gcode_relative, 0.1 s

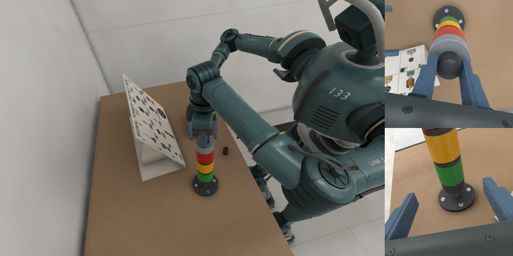R 439 -121 150, 21 93 -29, 98 -22 1, 85. L 468 5 292, 0 0 -100, 39 92 0, 29. Base. Camera 571 388 757, -12 -67 -73, -97 23 -5

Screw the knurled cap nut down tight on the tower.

T2 G91 G1 X0.0 Y-0.1 Z-0.5 A-0.1 B0.1 C-11.1 S18.7
